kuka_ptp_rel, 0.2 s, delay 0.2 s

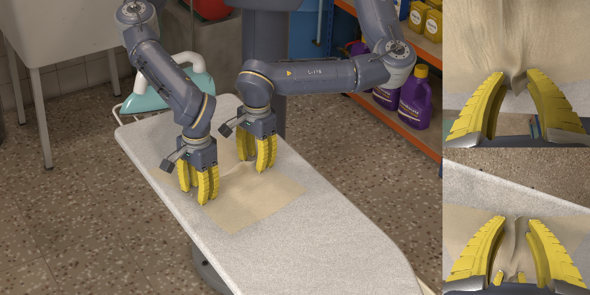R joints 78 5 -89 49 -129 98 -128, 740 -33 887, 0 0 -100, -61 -79 0, 41. L joints 66 23 -76 93 107 -116 67, 592 79 887, 0 0 -100, -61 -79 0, 41. Camera 2051 336 2015, -79 -19 -59, -22 98 -2

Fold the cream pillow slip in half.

R: PTP_REL {A1 -0.02, A2 -0.10, A3 -0.07, A4 -0.25, A5 0.13, A6 -0.10, A7 -0.58}
R: GRIP(22.1)
L: PTP_REL {A1 -0.05, A2 -0.10, A3 0.02, A4 -0.18, A5 -0.11, A6 0.06, A7 -0.13}
L: GRIP(22.2)
